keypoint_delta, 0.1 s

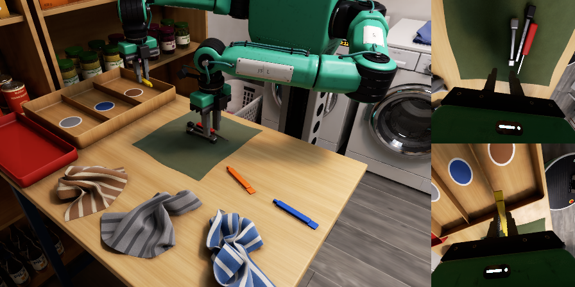R -243 428 976, 0 100 0, 77 0 63, 15. L -15 483 751, 0 100 0, 69 0 73, 28. Base. Camera 551, 0 58 81, 100 1 0

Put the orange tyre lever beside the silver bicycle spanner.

R523504485504500502495500498 L519499458507499500495500499 B500500500
